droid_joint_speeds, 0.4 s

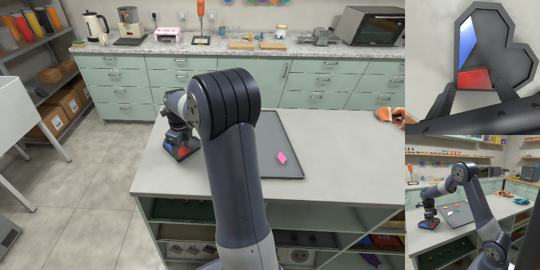R joints -2 36 78 0 66 -40, 545 21 36, 0 0 -100, 67 -74 0, 63. Torso joints 418. Base. Head -20 42. Camera 20 125 590, 70 -26 -67, -34 -94 0

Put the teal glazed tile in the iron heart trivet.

[0.27, -0.03, -0.12, 0.00, 0.15, -0.22, 0.46, 0.000, 0.000, 0.000, 0.000, 0.00, 0.00]
